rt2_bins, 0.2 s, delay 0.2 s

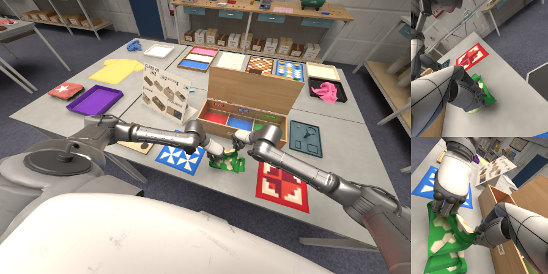R 539 1 109, 0 0 -100, 51 86 0, 0, tips 17 40 136, 25 54 136, 7 54 137, -12 51 131. L 443 92 67, 0 0 -100, -8 100 0, 0, tips 17 -42 135, 26 -54 136, 6 -53 136, -11 -51 132. Base. Head 20 54. Camera 124 26 743, 54 20 -82, 34 -94 0

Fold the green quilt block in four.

0 127 118 140 128 128 123 255 128 128 128 128 128 128 128 128 128 128 128 128 139 130 145 128 127 144 255 128 128 128 128 128 128 128 128 128 128 128 128 128 128 128 128 128
